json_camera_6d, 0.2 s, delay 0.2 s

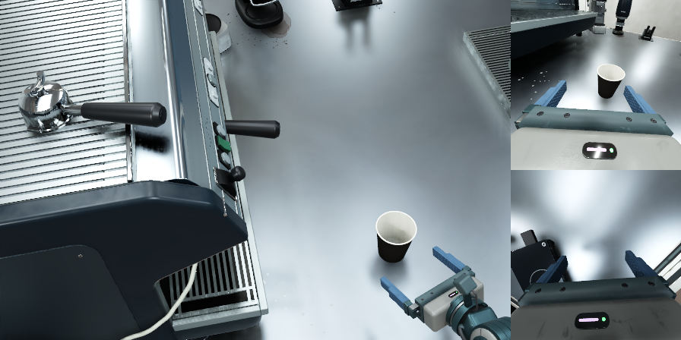R 827 54 1221, -18 55 81, 65 -55 52, 110. L 291 183 1101, -45 -43 79, 87 -43 26, 110. Camera 1106, -8 -63 -77
{"right": {"position": [0.827, 0.054, 1.221], "rotation": [-0.736, -0.626, 0.258, 0.652, -0.550, 0.522], "gripper": 0.110}, "left": {"position": [0.291, 0.183, 1.101], "rotation": [-0.223, -0.797, -0.562, 0.867, -0.426, 0.259], "gripper": 0.110}}

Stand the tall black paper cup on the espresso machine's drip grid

{"right": {"position": [0.827, 0.054, 1.222], "rotation": [-0.736, -0.626, 0.258, 0.651, -0.550, 0.522], "gripper": 0.110}, "left": {"position": [0.297, 0.166, 1.168], "rotation": [-0.193, -0.810, -0.553, 0.914, -0.353, 0.198], "gripper": 0.110}}
